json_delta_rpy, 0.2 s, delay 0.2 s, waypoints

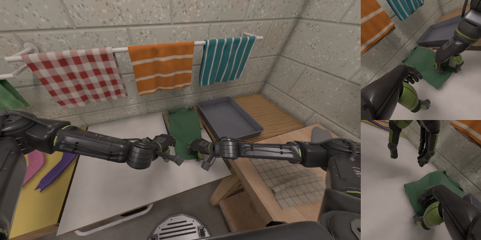R 399 -124 17, 5 13 -99, 82 56 11, 35, tips 15 21 124, 21 71 125, 4 71 125, -13 68 122, -28 70 109. L 390 -6 100, 7 -12 -99, -91 40 -11, 59, tips 15 -10 124, 21 -84 125, 4 -84 125, -13 -85 122, -28 -86 110. Base. Head -8 45. Camera 102 -12 588, 70 -10 -71, -14 -99 0

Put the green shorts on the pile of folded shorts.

{"right": {"position": {"x": 3.4, "y": 1.9, "z": -4.0}, "rotation": {"roll": 1.6, "pitch": -2.0, "yaw": 0.0}, "grip": 0.02, "thumb": {"thumb_x": 1.7, "thumb_y": 21.9, "thumb_z": -5.5}, "index": {"index_x": 0.0, "index_y": -12.7, "index_z": -2.9}, "middle": {"middle_x": -0.1, "middle_y": -8.1, "middle_z": -1.9}, "ring": {"ring_x": 0.0, "ring_y": -4.1, "ring_z": -0.1}, "little": {"little_x": 0.0, "little_y": -5.4, "little_z": 0.0}}, "left": {"position": {"x": 0.3, "y": -0.3, "z": 0.0}, "grip": 0.62, "thumb": {"thumb_x": 0.1, "thumb_y": -0.4, "thumb_z": 0.0}, "index": {"index_x": 0.0, "index_y": -0.2, "index_z": 0.0}, "middle": {"middle_x": 0.0, "middle_y": -0.2, "middle_z": 0.0}, "ring": {"ring_x": 0.1, "ring_y": 0.5, "ring_z": 0.0}, "little": {"little_x": 0.2, "little_y": 1.0, "little_z": 0.0}}, "base": {"forward": 0.0, "left": -0.1, "turn_left": 0.0}, "head": {"pan": -0.2, "tilt": 0.1}}
